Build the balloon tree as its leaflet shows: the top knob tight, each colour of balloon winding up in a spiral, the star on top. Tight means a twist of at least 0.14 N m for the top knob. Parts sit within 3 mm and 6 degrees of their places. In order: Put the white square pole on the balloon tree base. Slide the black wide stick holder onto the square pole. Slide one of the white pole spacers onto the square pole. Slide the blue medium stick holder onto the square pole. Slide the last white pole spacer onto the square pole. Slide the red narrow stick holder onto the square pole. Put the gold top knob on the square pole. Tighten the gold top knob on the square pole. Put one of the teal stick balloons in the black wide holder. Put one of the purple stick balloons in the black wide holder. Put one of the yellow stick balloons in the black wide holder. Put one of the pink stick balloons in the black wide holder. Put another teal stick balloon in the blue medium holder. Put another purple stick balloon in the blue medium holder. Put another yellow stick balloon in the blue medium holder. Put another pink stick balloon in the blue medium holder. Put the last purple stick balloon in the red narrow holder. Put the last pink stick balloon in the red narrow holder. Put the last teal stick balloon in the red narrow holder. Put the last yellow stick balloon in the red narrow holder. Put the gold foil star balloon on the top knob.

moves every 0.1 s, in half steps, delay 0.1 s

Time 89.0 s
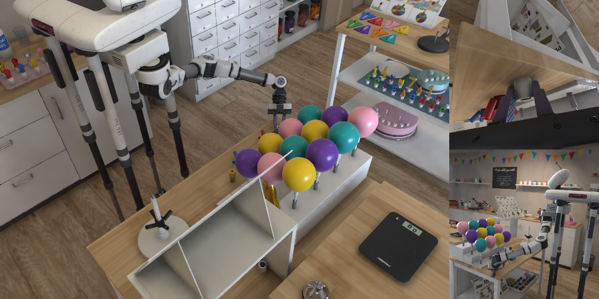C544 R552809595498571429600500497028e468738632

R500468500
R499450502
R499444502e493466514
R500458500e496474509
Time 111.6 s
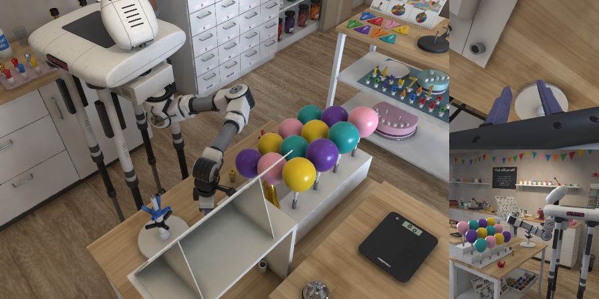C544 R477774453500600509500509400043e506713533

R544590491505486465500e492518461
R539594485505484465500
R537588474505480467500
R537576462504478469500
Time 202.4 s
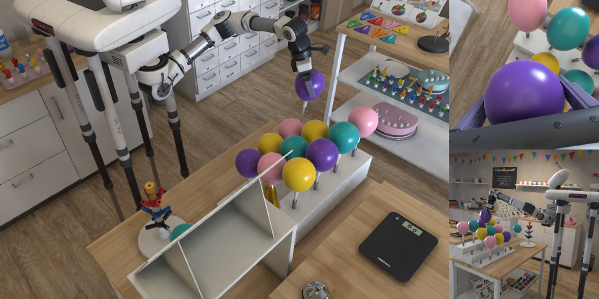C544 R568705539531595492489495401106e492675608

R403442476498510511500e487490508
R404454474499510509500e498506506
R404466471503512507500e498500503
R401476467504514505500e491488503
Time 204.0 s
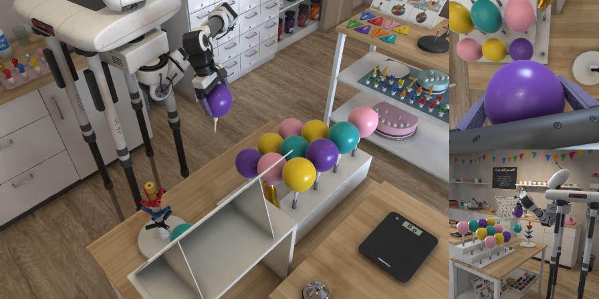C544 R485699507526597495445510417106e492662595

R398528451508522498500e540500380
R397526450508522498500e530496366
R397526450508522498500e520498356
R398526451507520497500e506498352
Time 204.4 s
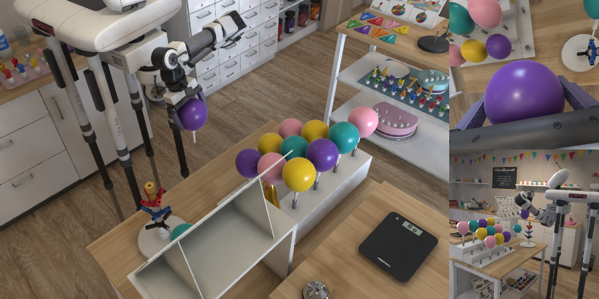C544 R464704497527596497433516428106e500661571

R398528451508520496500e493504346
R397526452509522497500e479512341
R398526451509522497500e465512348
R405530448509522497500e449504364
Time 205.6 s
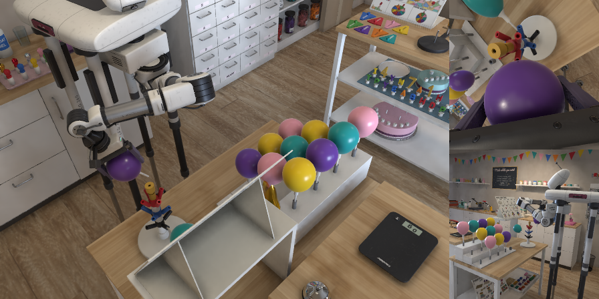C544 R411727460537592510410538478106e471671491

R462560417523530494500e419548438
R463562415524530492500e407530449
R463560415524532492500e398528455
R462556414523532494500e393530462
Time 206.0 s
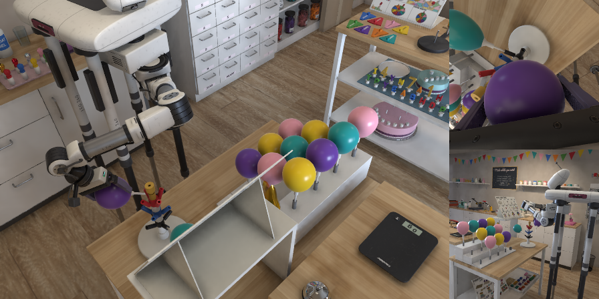C544 R402740442545588518411545505106e453679478

R463558412523530494500e381532468
R462556409523530494500e371544473
R466554412523530494500e371568480
R485544429519526493500
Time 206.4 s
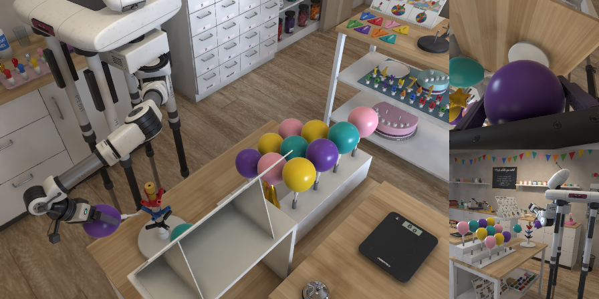C544 R394752424553581524417545532106e428687470

R502530451512520496500
R508512474506510499500
hold
hold
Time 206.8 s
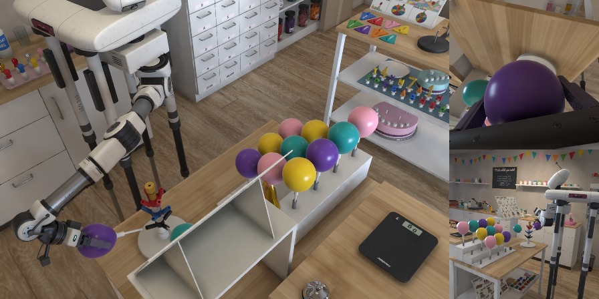C544 R392758414559577524424543548106e412698469

hold
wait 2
R503500499
hold
hold
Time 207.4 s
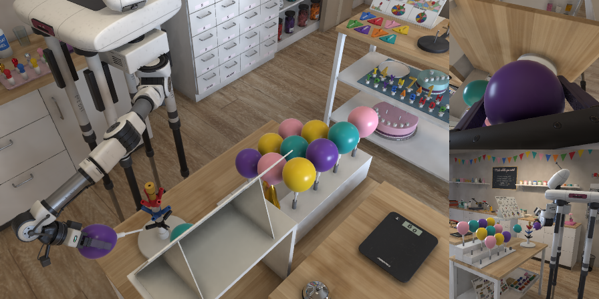C544 R392758413559577524424543548106e413698469

hold
R509504504503500499500
R518510510504498498500
R515508510
hold
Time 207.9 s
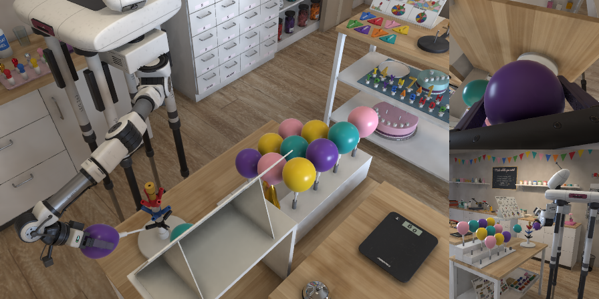C544 R394759414559576526424543548106e415698469

hold
hold
hold
hold
R502504501
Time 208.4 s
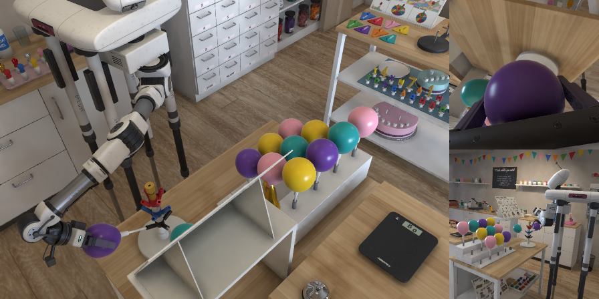C544 R395759415560576526424543548106e415698469

R505506503
R510508507
R514510512
R516514516503500499500
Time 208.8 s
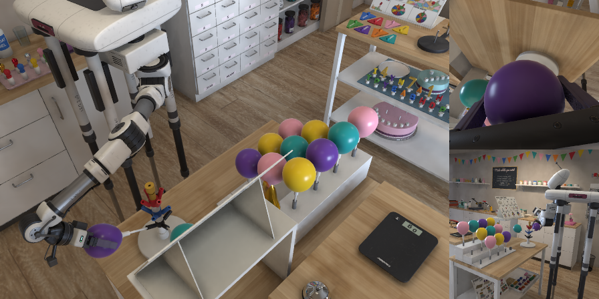C544 R396761415560576526424543548106e417697469

R518518517
R519520518504498498500
R520518516502498497500
R512512511
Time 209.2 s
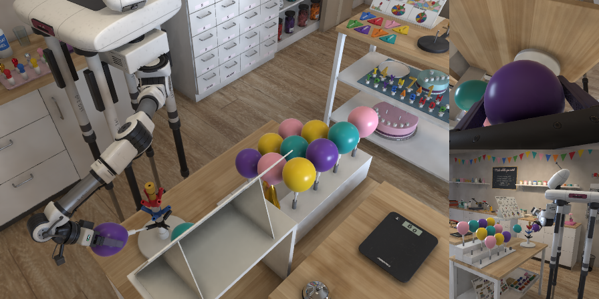C544 R399764419560575527424543548106e422697468

hold
hold
hold
R502502501500500500514
hold
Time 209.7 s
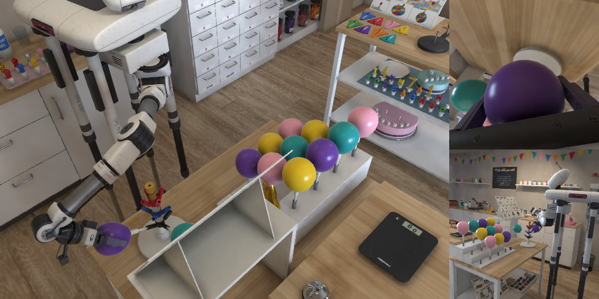C544 R401765420561574528424544548106e424698468

R503494507
R500478517
R490462518
R472448505e476462508
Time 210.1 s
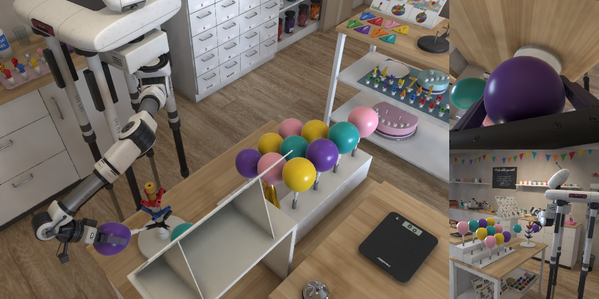C544 R401764422561574528424544548110e425696469

R460440495e453460509
R455434489e444466511
R476440493499494504500e475466512
R511452505495482514500
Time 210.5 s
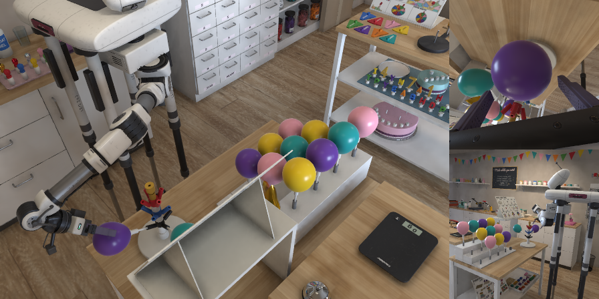C544 R394752422561574528424544548110e418688470

R543462515492472519500
R554466520490468522500
R553468521490468522500
R550466519490468522500
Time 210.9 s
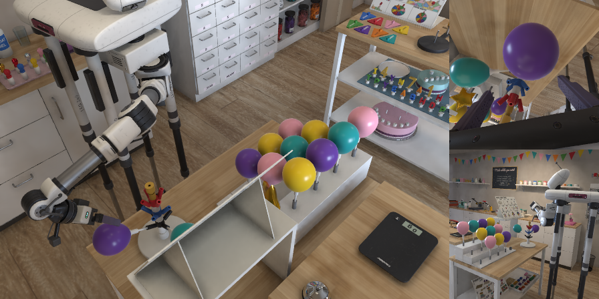C544 R400743424546582533413536533110e430679473

R550466519490468522500
R551466520490468522500
R555468522491468520500e596482540
R558470525492468519500e602500542
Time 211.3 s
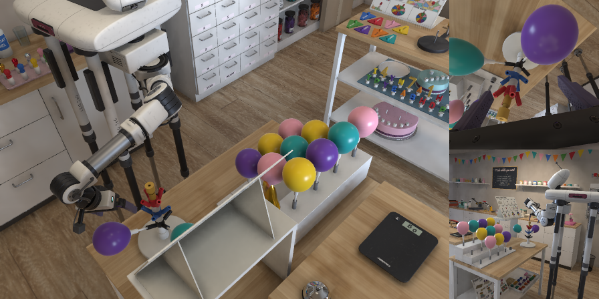C544 R410736428525591534403523509110e450671480

R563474528492468516500e602504549
R567474533492466512500e597506556
R572474539493464507500e593506563
R579478544494464506500e591510569
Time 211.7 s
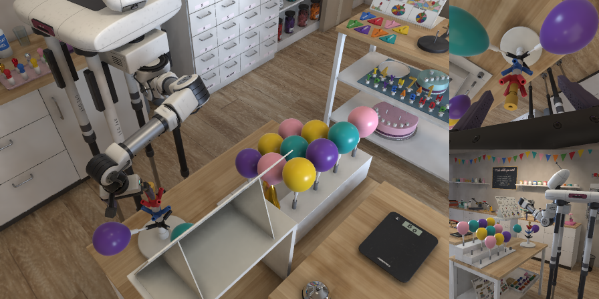C544 R423730434506595531402512484110e471671491

R585480550493464503500e588510576
R591482554496462499500
R593482558497462498500
R595482559497462498500e566506592
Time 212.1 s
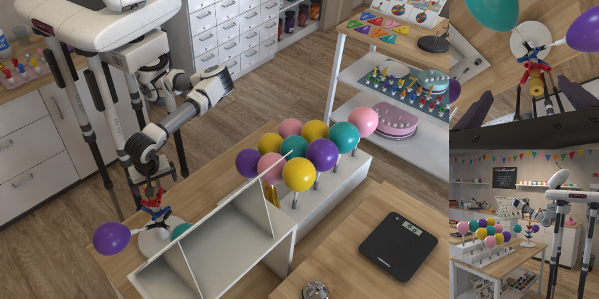C544 R441725445496596526410508458110e489672507

R595482557496462495500e559514591
R599486550496462495500e545502591
R602486542496464492500e530488588
R605488534492466490500e520486581
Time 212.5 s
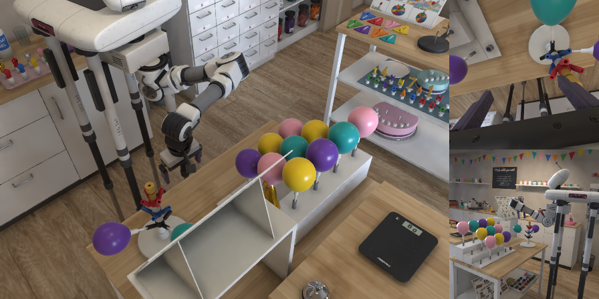C544 R461722457492597521425508434110e501672527

R607488524492466487500e514486572
R610490516492468487500e509488559
R613490508491468484500e506494545
R615492501491470482500e513516531
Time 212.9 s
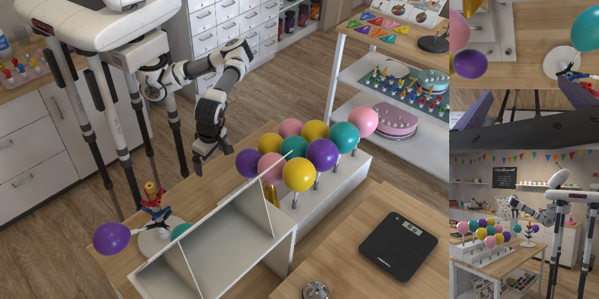C544 R483719462496599514444509417110e504670542

R618492493489470481500e512520518
R619494491488470478500
R619494491488472478500
R619492488488472478500
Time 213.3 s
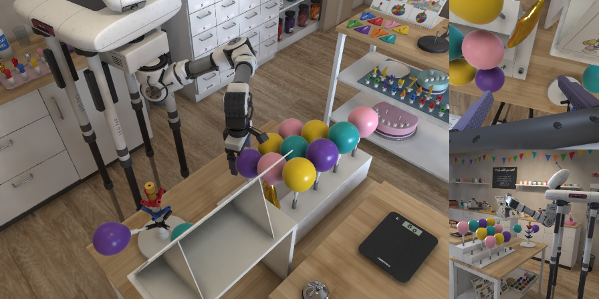C544 R508718462507600506465508407110e506672548

R622492488488472478500
R620492490488470478500
R612500491489474481500
R595514492491480484500
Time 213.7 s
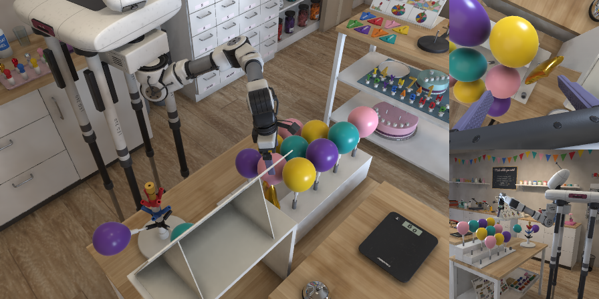C544 R533716460521598502487505401110e506672547

R565522493495488489500
R531514494
hold
hold
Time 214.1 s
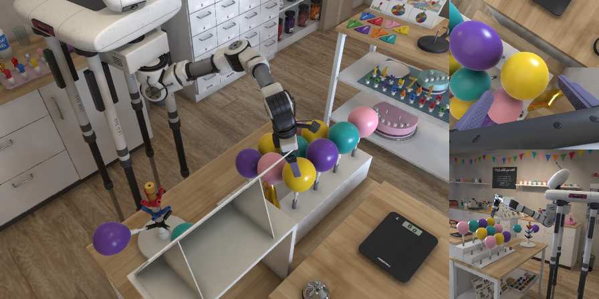C544 R548719459528596500497501400110e507674545

hold
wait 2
R498500499
hold
R498502499
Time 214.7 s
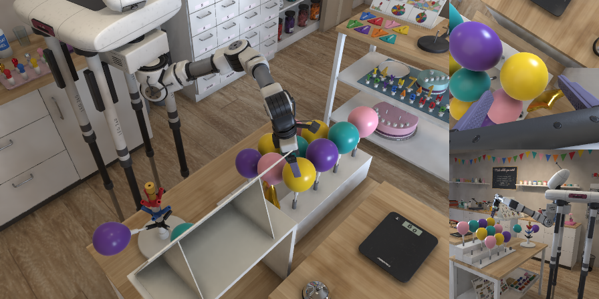C544 R547719459528596500497501400110e507674545

hold
hold
R504522501
R509542501
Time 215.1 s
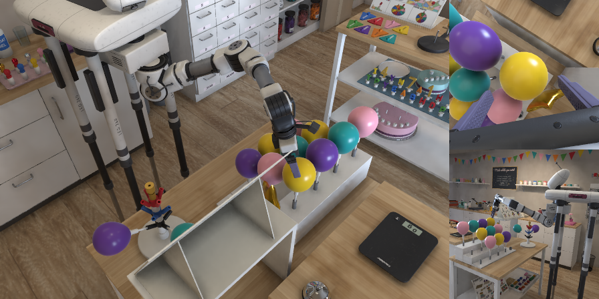C544 R547719459528596500497501400110e507674545

R513548502501500498500
R513542502
R512538501
R512536501
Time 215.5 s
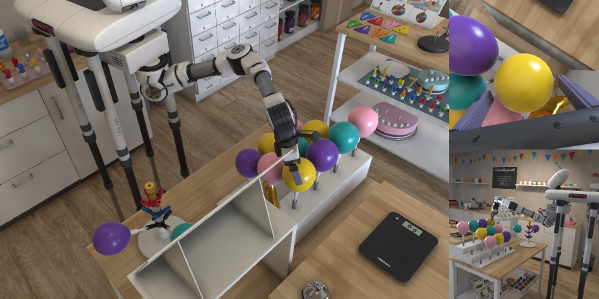C544 R550729459529596501497501400110e508678546

R510536499
R508534498
R507528500
R507522500
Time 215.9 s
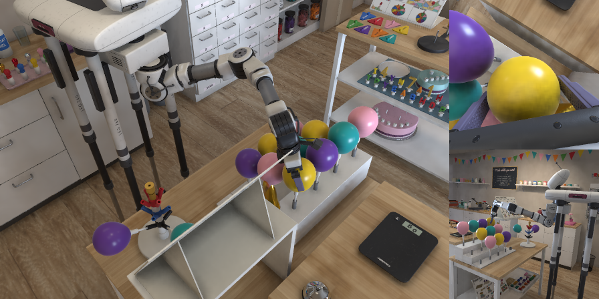C544 R552736459529596501497502400110e510682546

R504514501
R503504499
hold
R500498500500500500494
hold
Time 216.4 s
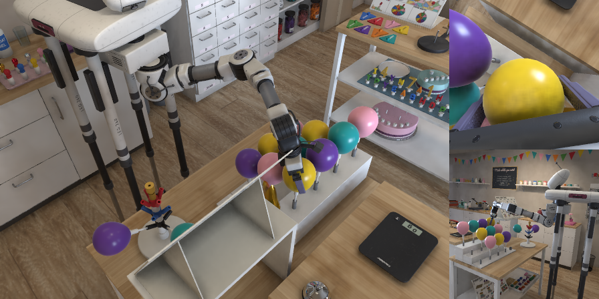C544 R553738459529596501497501400110e510684545

hold
R500500500500500500494
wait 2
R500496500
R500474500
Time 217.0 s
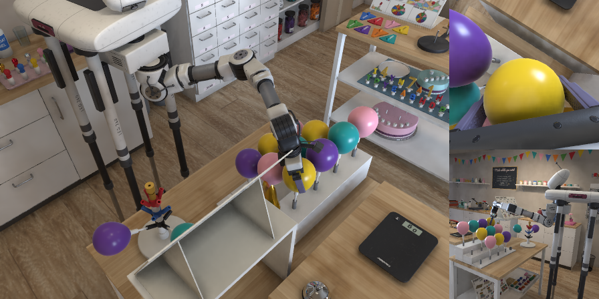C544 R553738459529596501497501400106e510684545

R500448500
R500436500
R500438500
R501462498
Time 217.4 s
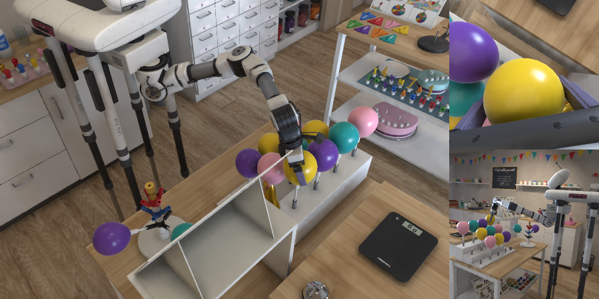C544 R553728459529596500497501400106e509680545

R500486500
hold
R500500500
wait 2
R483466515491494506500
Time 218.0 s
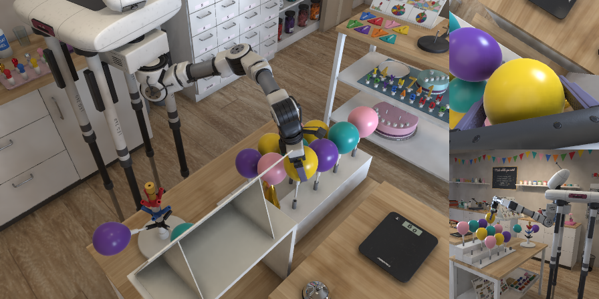C544 R553725459529596501497501400106e508678544

R463432530484486513500
R445414542478480519500e503490567
R438420542475478522500e505502568
R432432541474478524500
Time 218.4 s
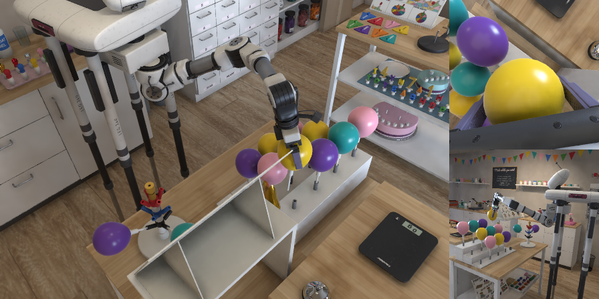C544 R546713464522597493505491401106e508675553

R425444539476480525500
R418466536480480525500
R411492532481480528500
R406522526484480530500
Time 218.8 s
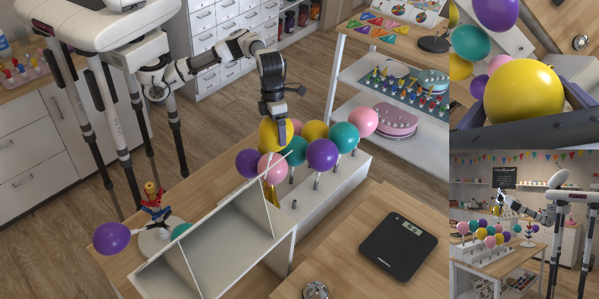C544 R530702472509597478523477405106e507675568

R399544524486482532500
R401560522488484533500
R406568521489484534500
R414578520494486534500
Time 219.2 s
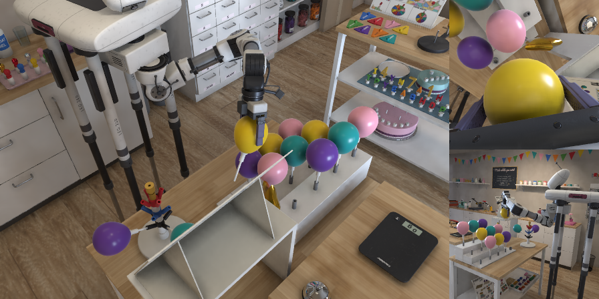C544 R510710477492594468541474412106e508683581

R421586521495488533500
R425592522495488533500
R428592521495488533500
R428590521498488532500
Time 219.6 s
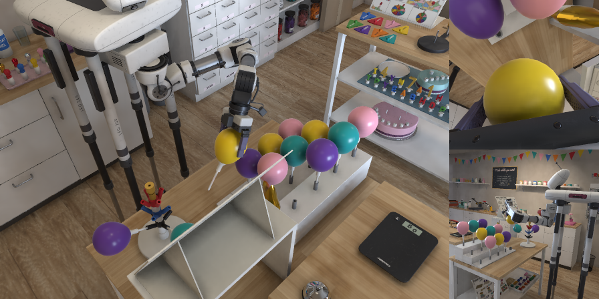C544 R493727481474589462554481418106e508698591

R429588520498488532500
R429590520498488532500
R432588519497488529500
R438572509497490522500
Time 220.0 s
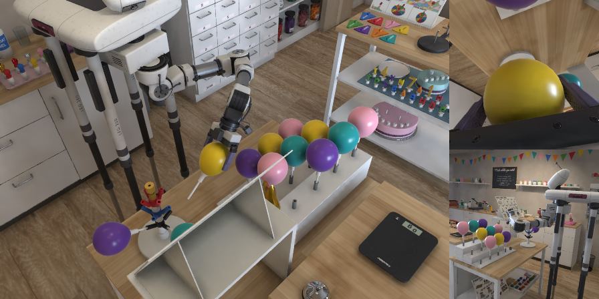C544 R478746485458580457565493424106e505715599

R448552494497494515500
R470530492500498507500
hold
hold
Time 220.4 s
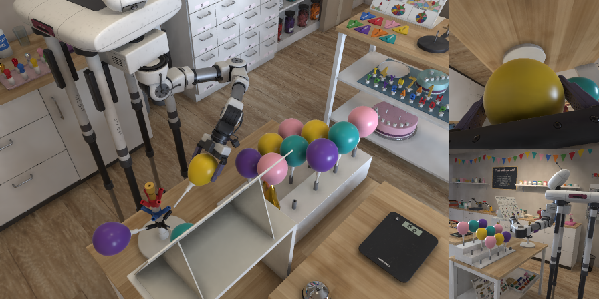C544 R468758485451574453569500427106e502725602

hold
hold
hold
R502500501
hold
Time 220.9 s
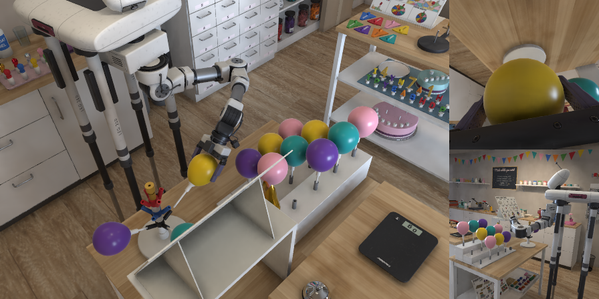C544 R468758485451574454569500427106e502725602

hold
hold
R493502496
R490504491
R486508488
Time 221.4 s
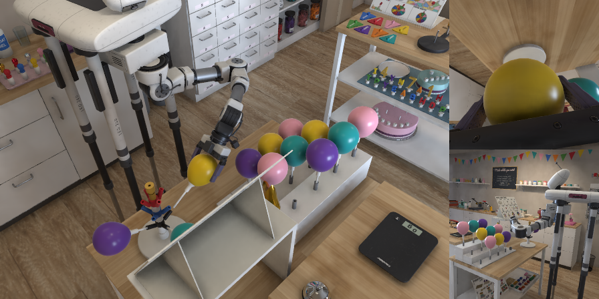C544 R467758485451574454569500427106e502725602

R486510488
R486510488
R487512487
R484514484499500502500
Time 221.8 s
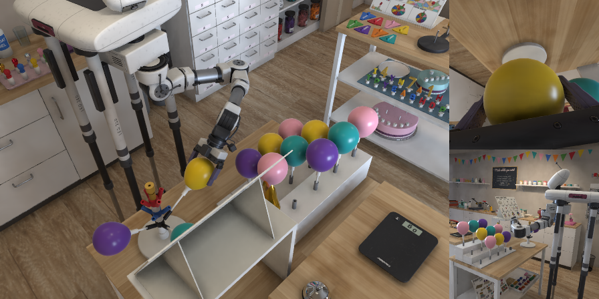C544 R465760482451574454569500427106e504726599

R482518483498500503500
R482520483498500503500
R482518483
R488510489497500501500
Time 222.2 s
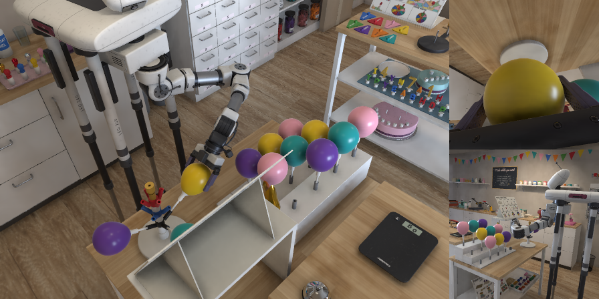C544 R461764479449572453569500427106e505728596

hold
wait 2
R498500499500500500514
hold
R497492498
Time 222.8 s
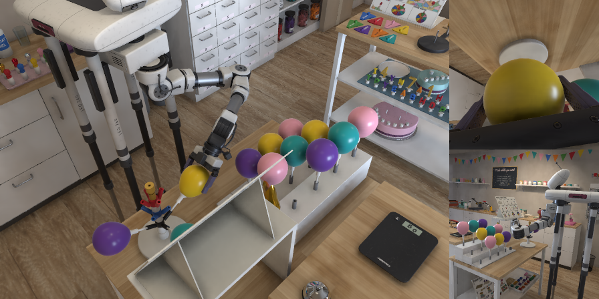C544 R460765478450572452569500427106e505729595

R493476493
R498458496
R512446511
R525438524
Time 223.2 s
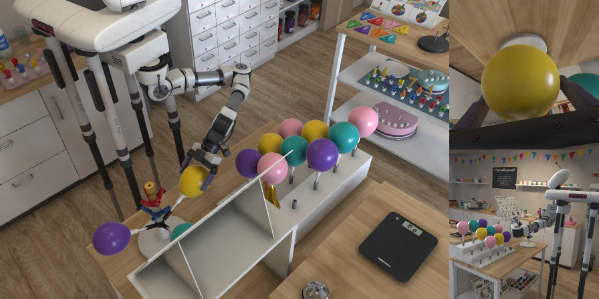C544 R459759477450572452568500427110e506727593

R530434530
R542436531502502497500
R563444533505502486500
R582452536506504477500
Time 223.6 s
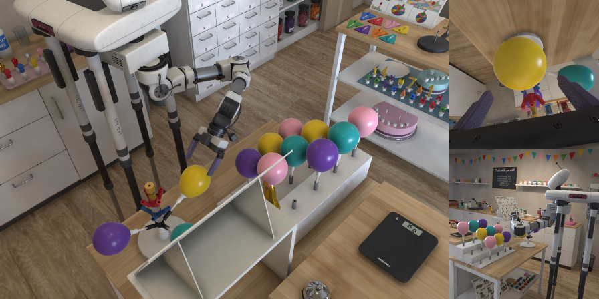C544 R467745484451573453568499427110e504721599

R598458537506504470500
R605462537508504467500
R611466536509506465500
R612468534509506465500
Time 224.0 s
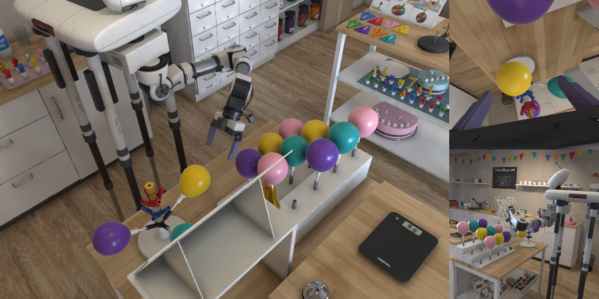C544 R488736492467585458565488425110e503710603

R612468534508508467500
R612466534510508468500
R613466533511510469500e497448493
R611466529513510470500e498450492
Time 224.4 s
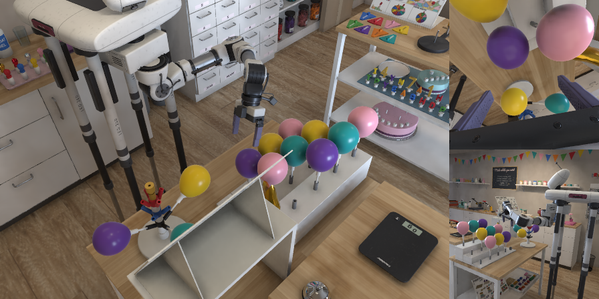C544 R511729499485593465556479420110e502701605

R612466527513512470500
R613466526513512470500
R613466526515514471500
R613468526516514472500
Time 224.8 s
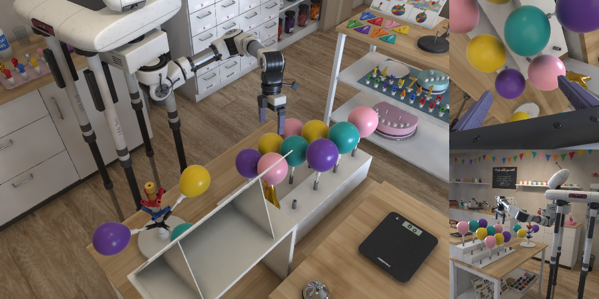C544 R534722505502597474544476413110e502692601

R614470524516514472500
R616476525515516474500
R616482528515518474500
R618488529517518475500
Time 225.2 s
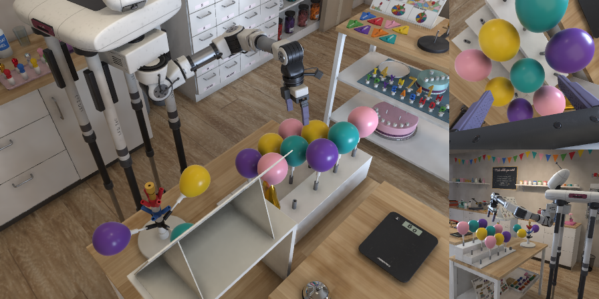C544 R558716511517597484529480407110e504686595

R619492527517518475500
R620496526517518475500
R619502527517518475500
R617504526518520476500
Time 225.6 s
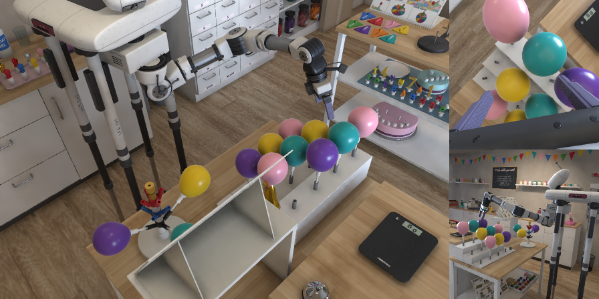C544 R583714517531595492514487402110e506684587

R617506526518520476500
R606516521516518480500
R589534514510512485500
R559536506507508490500
